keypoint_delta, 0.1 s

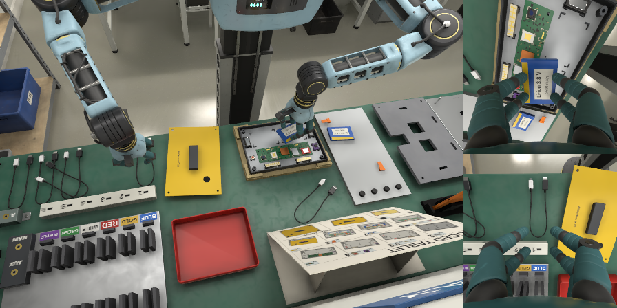R -236 690 397, -6 97 24, 98 0 21, 31, tips 19 -24 131, 19 24 131, -19 24 131, -19 -24 131. L 234 730 538, 1 100 0, -49 0 87, 36, tips 19 25 131, 19 -26 131, -19 -26 131, -19 26 131. Base. Camera 1631, 4 86 51, 100 -5 0

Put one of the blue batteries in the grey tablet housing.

R500500500500500500500500500t500500500i500500500m500500500r500500500 L448501510513501489483501508t500480493i500531488m500531488r500470488
